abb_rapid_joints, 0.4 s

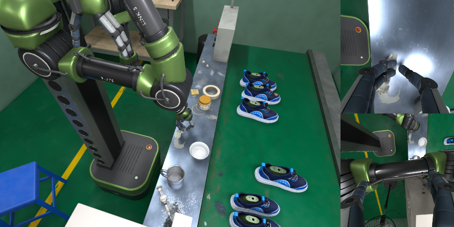R joints -1 77 130 -1 113 0, 262 -217 1399, 0 0 -100, 100 0 0, 126, tips 0 -75 146, 12 74 147, -12 74 147. L joints -33 -8 106 -27 -59 -141, 457 39 768, 12 0 -99, 99 0 12, 4, tips 0 11 145, 12 -10 147, -12 -10 147. Torso joints 606. Camera 573 -612 1680, -19 61 -77, 96 29 -1
T_ROB_R: MoveAbsJ [-0.9,77.2,130.2,-0.7,112.6,0.5], vmax, fine, tool0;
T_ROB_R: g_MoveTo 126.1;
T_ROB_R: Set_thumb [0.0,-74.8,145.6];
T_ROB_R: Set_index [11.5,73.6,146.7];
T_ROB_R: Set_middle [-11.5,73.6,146.7];
T_ROB_L: MoveAbsJ [-33.0,-7.7,105.7,-27.4,-59.0,-141.1], vmax, fine, tool0;
T_ROB_L: g_MoveTo 4.0;
T_ROB_L: Set_thumb [0.0,11.3,145.4];
T_ROB_L: Set_index [11.5,-9.9,146.6];
T_ROB_L: Set_middle [-11.5,-9.8,146.6];
Set_torso [605.7];

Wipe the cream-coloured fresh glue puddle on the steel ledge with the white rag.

T_ROB_R: MoveAbsJ [-1.0,77.2,130.2,-0.7,112.7,0.5], vmax, fine, tool0;
T_ROB_L: MoveAbsJ [-30.9,-8.2,105.8,-26.2,-57.8,-143.2], vmax, fine, tool0;
T_ROB_L: g_MoveTo 6.1;
T_ROB_L: Set_thumb [0.0,11.3,145.8];
T_ROB_L: Set_index [11.5,-11.9,147.6];
T_ROB_L: Set_middle [-11.5,-12.3,147.6];
